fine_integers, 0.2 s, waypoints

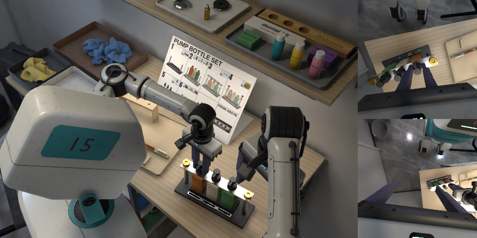R 396 -195 470, 0 0 -100, 0 100 0, 128. L 465 123 155, 0 -1 -100, -22 98 -1, 31. Base. Camera 16 -464 1226, 35 57 -74, 84 -54 -1
39562,-19463,46974,23,31411,14,12800,46484,12288,15520,-3441,31188,-96,3101,0,0,0

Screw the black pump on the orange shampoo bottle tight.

39552,-19452,46959,28,31414,11,12800,46322,12384,15420,661,31449,-21,2475,4,2,1
